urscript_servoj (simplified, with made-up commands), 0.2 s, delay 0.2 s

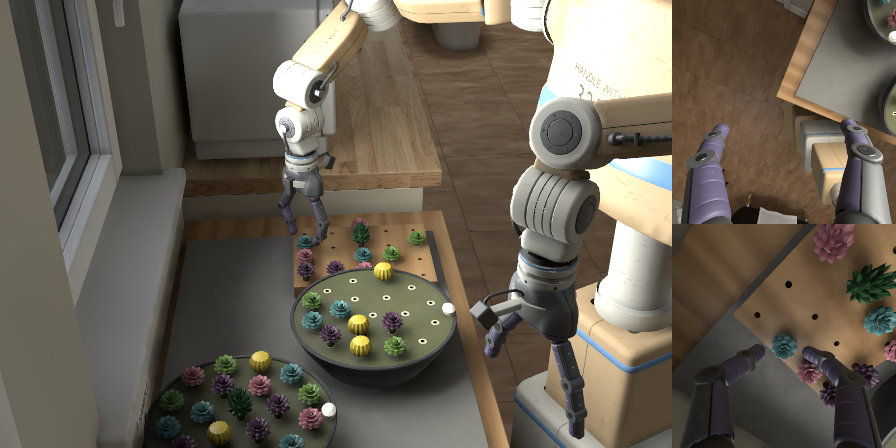R joints 82 59 -122 76 -50 4 0, 352 -507 72, 1 0 -100, -35 94 0, 43, tips 0 -30 146, 0 29 147. L joints 118 24 -122 96 -68 23 -111, 419 232 299, 0 0 -100, 0 -100 0, 126, tips 0 75 146, 0 -74 147. Torso joints 629. Base. Camera 956 805 982, -39 -76 -53, -88 47 -2
right: servoj([1.4316, 1.0319, -2.1375, 1.3317, -0.8730, 0.0770, -0.0017])
right: rq_move(168)
right: set_thumb([0.000, -0.030, 0.146])
right: set_index([0.000, 0.029, 0.147])
left: servoj([2.0601, 0.4169, -2.1240, 1.6705, -1.1848, 0.4049, -1.9320])
left: rq_move(0)
left: set_thumb([0.000, 0.075, 0.146])
left: set_index([0.000, -0.074, 0.147])
set_torso([0.629])
set_base([0.000, 0.000, 0.0000])

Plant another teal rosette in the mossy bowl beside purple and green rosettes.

right: servoj([1.4185, 1.0234, -2.1372, 1.3163, -0.8624, 0.0811, -0.0045])
right: rq_move(169)
right: set_thumb([0.000, -0.031, 0.146])
set_base([0.000, 0.000, 0.0001])
